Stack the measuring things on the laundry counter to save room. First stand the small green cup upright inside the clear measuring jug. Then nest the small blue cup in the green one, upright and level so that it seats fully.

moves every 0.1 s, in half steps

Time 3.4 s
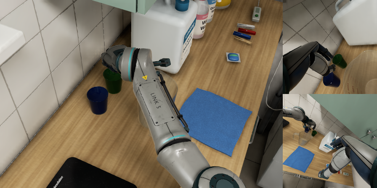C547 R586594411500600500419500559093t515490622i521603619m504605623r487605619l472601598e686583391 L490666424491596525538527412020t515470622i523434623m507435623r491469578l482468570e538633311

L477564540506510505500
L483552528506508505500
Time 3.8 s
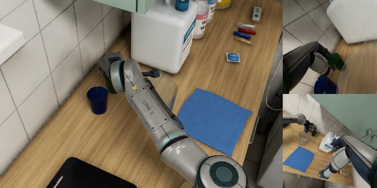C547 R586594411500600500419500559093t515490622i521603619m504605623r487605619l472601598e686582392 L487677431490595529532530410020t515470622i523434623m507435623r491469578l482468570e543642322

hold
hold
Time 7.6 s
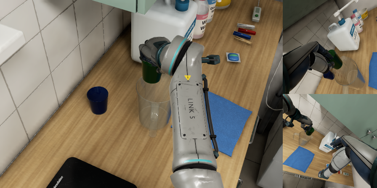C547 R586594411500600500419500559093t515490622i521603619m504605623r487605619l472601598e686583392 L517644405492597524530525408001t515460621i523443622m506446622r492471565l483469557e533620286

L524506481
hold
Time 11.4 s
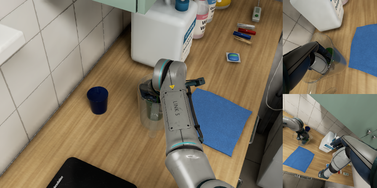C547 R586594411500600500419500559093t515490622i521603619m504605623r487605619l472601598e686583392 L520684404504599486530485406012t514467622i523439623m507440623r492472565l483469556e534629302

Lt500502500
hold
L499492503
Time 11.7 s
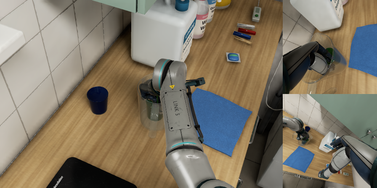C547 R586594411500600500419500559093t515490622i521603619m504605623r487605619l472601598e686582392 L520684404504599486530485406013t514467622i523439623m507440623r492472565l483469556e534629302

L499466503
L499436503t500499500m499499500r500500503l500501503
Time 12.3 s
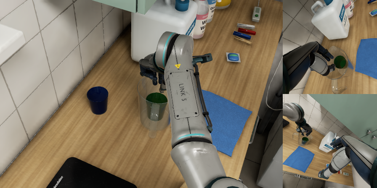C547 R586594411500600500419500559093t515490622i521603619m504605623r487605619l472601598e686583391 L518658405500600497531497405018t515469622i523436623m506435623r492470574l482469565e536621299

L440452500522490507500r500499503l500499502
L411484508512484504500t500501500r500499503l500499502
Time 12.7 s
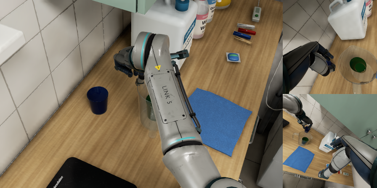C547 R586594411500600500419500559093t515490622i521603619m504605623r487605619l472601598e686582391 L499656407497600505541506409020t515470622i523435623m506435623r492469577l482468569e536622300

L407550510504486502500
L420566506504490502500
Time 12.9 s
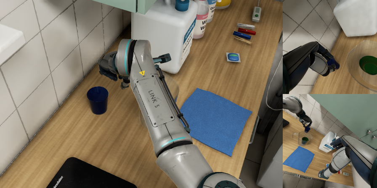C547 R586594411500600500419500559093t515490622i521603619m504605623r487605619l472601598e686582391 L489662408497600506545507411020t515470622i523435623m506435623r492469578l482468570e536626304

L434572506504494502500
L447572507501494502500
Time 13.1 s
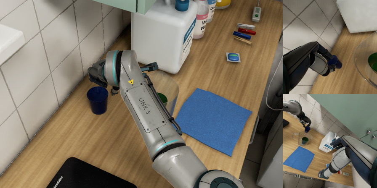C547 R586594411500600500419500559093t515490622i521603619m504605623r487605619l472601598e686582391 L482669408497600507547508412020t515470622i523435623m506435623r492469578l482468570e536630307

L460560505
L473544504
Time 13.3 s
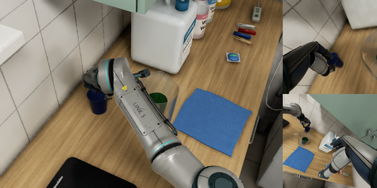C547 R586594411500600500419500559093t515490622i521603619m504605623r487605619l472601598e686582391 L479675409496600507548508413020t515470622i523435623m506435623r492469578l482468570e537634311

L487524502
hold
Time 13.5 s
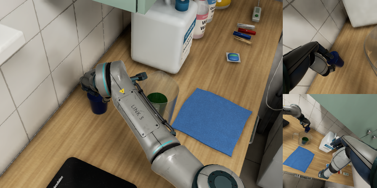C547 R586594411500600500419500559093t515490622i521603619m504605623r487605619l472601598e686582391 L477677409496600507548508413020t515470622i523435623m506435623r492469578l482468570e538635313

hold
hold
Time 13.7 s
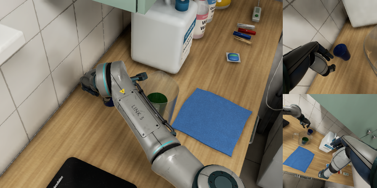C547 R586594411500600500419500559093t515490622i521603619m504605623r487605619l472601598e686582391 L478677409496600507548508413020t515470622i523435623m506435623r492469578l482468570e538636313

hold
hold
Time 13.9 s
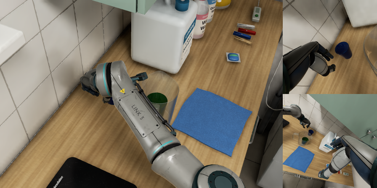C547 R586594411500600500419500559093t515490622i521603619m504605623r487605619l472601598e686582392 L477677409496600507548508413020t515470622i523435623m506435623r492469578l482468570e538636313

L510514510500498500500
L519528521t500496500i500504499m500504500
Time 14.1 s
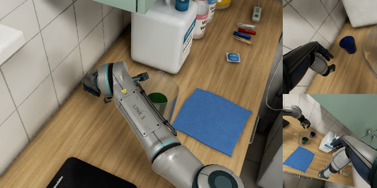C547 R586594411500600500419500559093t515490622i521603619m504605623r487605619l472601598e686582392 L479679411496600507549508413020t515470622i523435623m506435623r492469578l482468570e538636313

L515534519t500496499m500502499r500500499l501500500
L507530510t500497500m500503500l500500501
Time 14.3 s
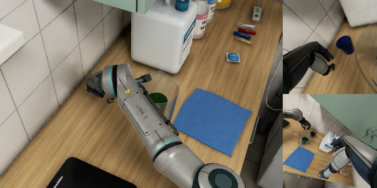C547 R586594411500600500419500559093t515490622i521603619m504605623r487605619l472601598e686582392 L480683412496600507549508413014t515467621i523439622m506437622r492469578l482468570e539637314

L502520503503500501500t500498499m500501499l501500500
Lt501494498i500502500m500503499r500501496l501501497
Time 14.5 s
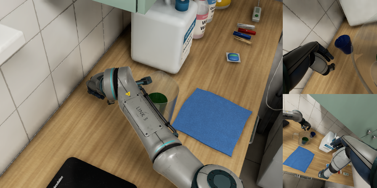C547 R586594412500600500419500559093t515490622i521603619m504605623r487605619l472601598e686582392 L481684413496600508549509413012t515466621i523439622m506438622r492469578l482468570e538638314

Lt500500501i500497501m501500500r500500499l500500501
Lt500497499i500499500m500501500r500500498l500500499
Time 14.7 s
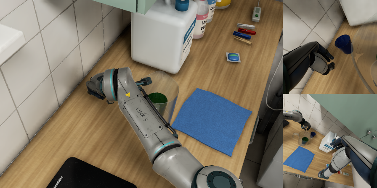C547 R586594411500600500419500559093t515490622i521603619m504605623r487605619l472601598e686582392 L480684413496600508549509413010t516464621i523438623m507439622r492469577l482468569e538638313

Lt499499501i500503499m500503501r500500502l500499502
Lt500497501i500504500r500500501
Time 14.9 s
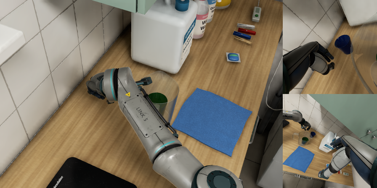C547 R586594411500600500419500559093t515490622i521603619m504605623r487605619l472601598e686582392 L481684413496600508549509413007t515463621i523440622m506441622r492469578l482468569e538638313

Li500501500m500504501
Lt500497500m500505500
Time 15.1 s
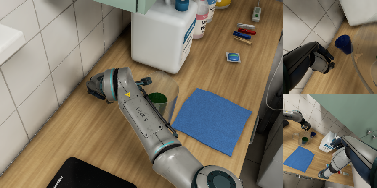C547 R586594411500600500419500559093t515490622i521603619m504605623r487605619l472601598e686582392 L480684413496600508549509413005t515462622i523441622m506443623r492469578l482468570e538638313

Lt500496500i500503499m500505500
Lt500496500m500505500
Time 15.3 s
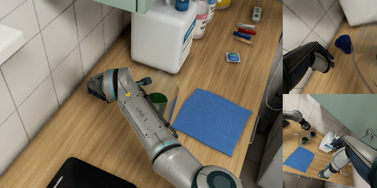C547 R586594411500600500419500559093t515490622i521603619m504605623r487605619l472601598e686582392 L480684413496600508549509413000t515459622i523443622m506447623r492469578l482468570e538638313

Lt500496500
Li500498501
Li500497501
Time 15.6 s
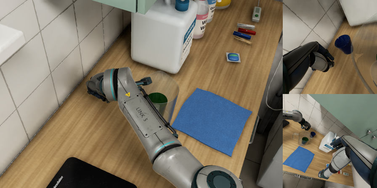C547 R586594411500600500419500559093t515490622i521603619m504605623r487605619l472601598e686582392 L480684413496600508549509413000t516458622i523442622m506448624r492469578l482468570e538638313

hold
Li500503499
hold
hold
Li500497501
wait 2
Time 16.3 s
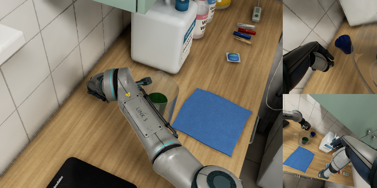C547 R586594411500600500419500559093t515490622i521603619m504605623r487605619l472601598e686582392 L480684413496600508549509413000t516457622i523443622m506448624r492469578l482468570e538638313

Li500503499
hold
hold
Li500497501
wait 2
Li500503499
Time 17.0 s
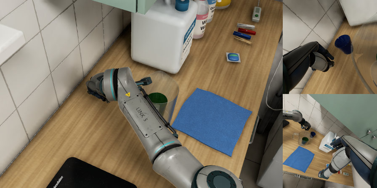C547 R586594411500600500419500559093t515490622i521603619m504605623r487605619l472601598e686582392 L480684413496600508549509413000t516457622i523441622m506448624r492469578l482468570e538638313

Li500504499
hold
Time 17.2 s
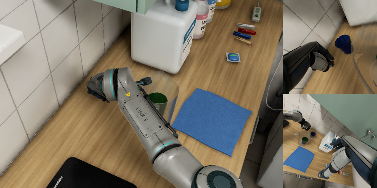C547 R586594411500600500419500559093t515490622i521603619m504605623r487605619l472601598e686582392 L480684413496600508549509413000t516457622i524445621m506448624r492469578l482468570e538638313

Li500497501
Li500502499
Li500503499
L502498503t499507500i500497501m500493500
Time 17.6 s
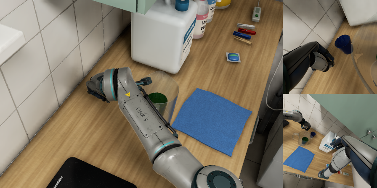C547 R586594411500600500419500559093t515490622i521603619m504605623r487605619l472601598e686582392 L480684413496600508549509413000t516457622i524446621m506448624r492469578l482468570e538638313

L515484514500506500500t499513499i500489502m500486500
L530468526498512501500t500512500m500488500
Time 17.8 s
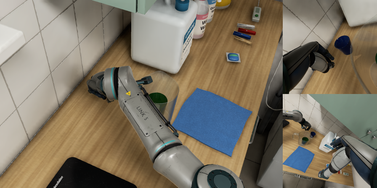C547 R586594411500600500419500559093t515490622i521603619m504605623r487605619l472601598e686582392 L481684413496600508548509413002t515460622i524443622m506444624r492469578l482468570e539637314

L545466537498516501500t500507500m500494499
L551472543500520500500e518500534
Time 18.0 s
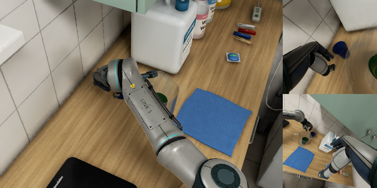C547 R586594411500600500419500559093t515490622i521603619m504605623r487605619l472601598e686582391 L485680417496600508544509410018t515469622i524436623m507435624r492469578l482468570e540636317

L547482541499518498500e524506535
L533494531499512498500
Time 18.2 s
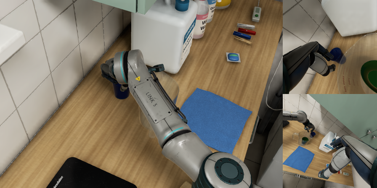C547 R586594411500600500419500559093t515490622i521603619m504605623r487605619l472601598e686583391 L492677422497600508535508407020t515470622i524435623m506435623r492469578l482468570e543637321

L520500518500508500500
hold
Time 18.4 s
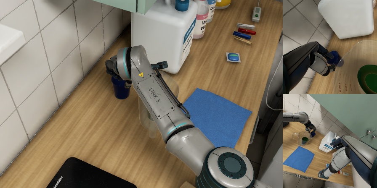C547 R586594411500600500419500559093t515490622i521603619m504605623r487605619l472601598e686583391 L494677425497600508532508406020t515470622i524435623m506435623r492469578l482468570e544637323

hold
hold
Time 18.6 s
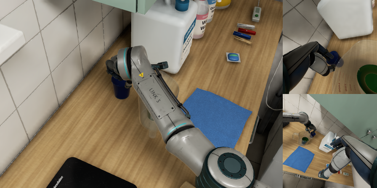C547 R586594411500600500419500559093t515490622i521603619m504605623r487605619l472601598e686583391 L494677425497600508532508406020t515470622i524435623m506435623r492469578l482468570e544637323

L501516504
L501532509t500496500i500504499m500504500
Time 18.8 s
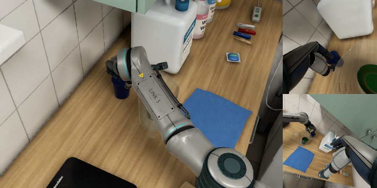C547 R586594411500600500419500559093t515490622i521603619m504605623r487605619l472601598e686583392 L494677425497600508532509406020t515470622i524435623m506435623r492469578l482468570e545637323

L501536509502500499500t501495498m500502499r500500499
L499530506t500497500m500503500r499500500
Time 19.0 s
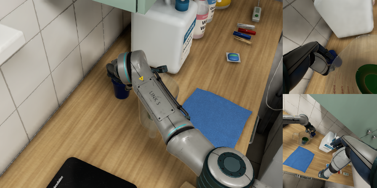C547 R586594411500600500419500559093t515490622i521603619m504605623r487605619l472601598e686583391 L494682426497600508532509406014t515467622i524438622m506438622r492469578l482468570e545639324

L498518501t500497499m500501500r500500499
L500504500t500494498i500502500m500502499r500501496l501501497
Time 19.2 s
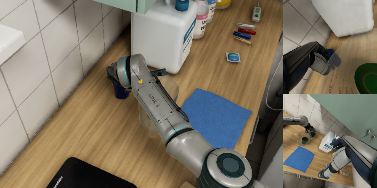C547 R586594411500600500419500559093t515490622i521603619m504605623r487605619l472601598e686583391 L494684426498600508532509406012t515466621i524439622m506438622r491469578l482468570e545640325

Lt500500501i500500501m500500501r500500499l500500501
Lt500499500i500498500m500501500l500500501
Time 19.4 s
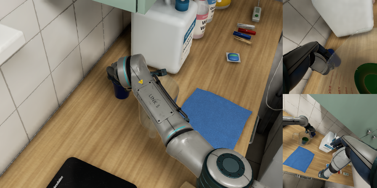C547 R586594411500600500419500559093t515490622i521603619m504605623r487605619l472601598e686583391 L494684426498600509532509406008t515463620i524440622m506439622r491469576l482468569e545640325

Lt500500502i500502500m500502501r500500502
Lt500497501i500505499m500505500r500500501
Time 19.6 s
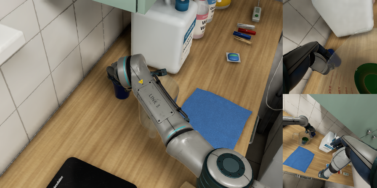C547 R586594411500600500419500559093t515490622i521603619m504605623r487605619l472601598e686583391 L494684426497600509532509406010t515464621i524439623m506439623r491469577l482468570e545640325

Lt500497500
Lt500495500i500505499m500505500
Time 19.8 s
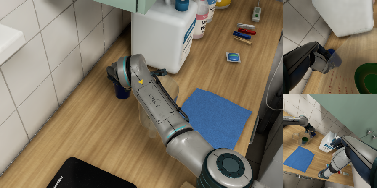C547 R586594411500600500419500559093t515490622i521603619m504605623r487605619l472601598e686583391 L494684426497600509532509406004t515462622i524443622m507443623r491469578l482468570e545640324

Lt500495500i500504499m500505500
Lt500499500i500501500m500501500
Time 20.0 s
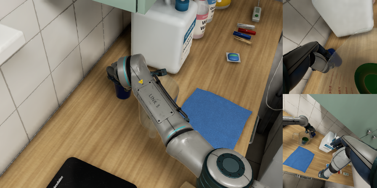C547 R586594411500600500419500559093t515490622i521603619m504605623r487605619l472601598e686583391 L494684426497600509532509406002t515461623i524444621m507444623r491469578l482468570e545640324

Lt501494497i499501499m499502498r500500498l501500499
Lt501490495i499503499m499504497r500501496l502501496
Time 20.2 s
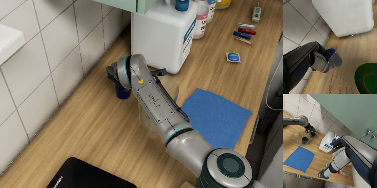C547 R586594411500600500419500559093t515490622i521603619m504605623r487605619l472601598e686583391 L494684426497600509532509406002t515461623i524444621m506444623r491469578l482468570e545640324

Lr500501496
Lt501492497r500501496l502501496
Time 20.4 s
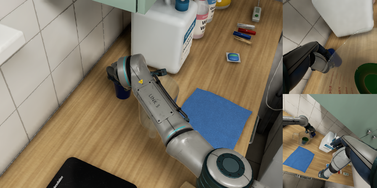C547 R586594411500600500419500559093t515490622i521603619m504605623r487605619l472601598e686583391 L494684426497600509532509406001t515460622i524444621m506444623r492469575l483469567e545640324

L500496500i499504499r500501496l502500496
L502478499r500501496l501500496
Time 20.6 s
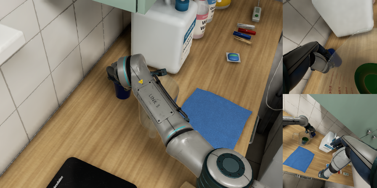C547 R586594411500600500419500559093t515490622i521603619m504605623r487605619l472601598e686583391 L494684426497600509532509406001t515460622i523444621m506444623r492470574l483469564e545640325

L503456498r500501496l501501496
L505432494t500492497r500501496l500501496
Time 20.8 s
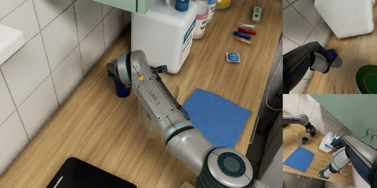C547 R586594411500600500419500559093t515490622i521603619m504605623r487605619l472601598e686583391 L494679426497600509532509406001t515460622i523445621m506444623r492471571l484470562e545638324

L510412490r500501496l500500497
L516404484501500502500r500501496e488456472
